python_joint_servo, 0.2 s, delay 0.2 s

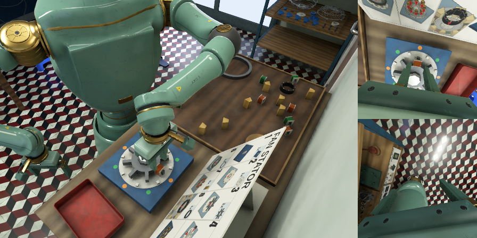R joints 75 83 -122 133 -158 63 -99, 247 -350 664, 0 0 -100, -50 -87 0, 110. L joints 110 5 -97 77 130 -103 127, 530 -29 910, 0 -1 -100, 40 -92 1, 32. Torso joints 225. Base. Camera 863 -155 1491, -57 33 -75, 48 88 1
right.servo_j([1.316, 1.446, -2.124, 2.322, -2.755, 1.104, -1.721])
right.gripper.move(0.110)
left.servo_j([1.919, 0.079, -1.686, 1.343, 2.276, -1.793, 2.217])
left.gripper.move(0.032)
torso.move(0.225)
base.move(0.000, 0.000, 0.000)

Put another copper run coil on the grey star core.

right.servo_j([1.316, 1.445, -2.124, 2.323, -2.756, 1.106, -1.720])
left.servo_j([1.923, 0.097, -1.686, 1.364, 2.278, -1.793, 2.220])
